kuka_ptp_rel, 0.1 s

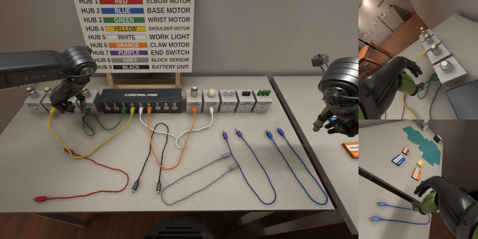R joints 122 71 -129 121 -112 104 -44, 384 -428 145, 3 0 -100, -1 -100 0, 23, tips 15 28 125, 24 66 126, 6 65 126, -10 41 66, -21 39 60. L joints 102 46 -118 91 -108 98 -40, 507 369 97, 4 0 -100, 9 -100 0, 22, tips 15 -28 124, 24 -66 125, 7 -65 125, -10 -40 66, -21 -39 59. Torso joints 389. Base. Head 0 52. Camera 98 -1 551, 62 0 -79, 0 -100 0

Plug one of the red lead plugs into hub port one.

R: PTP_REL {A1 -0.03, A2 -0.04, A3 0.00, A4 -0.06, A5 0.01, A6 -0.03, A7 -0.01}
R: GRIP(22.4)
L: PTP_REL {A1 0.81, A2 1.64, A3 0.06, A4 3.24, A5 0.03, A6 1.13, A7 1.27}
L: GRIP(22.6)
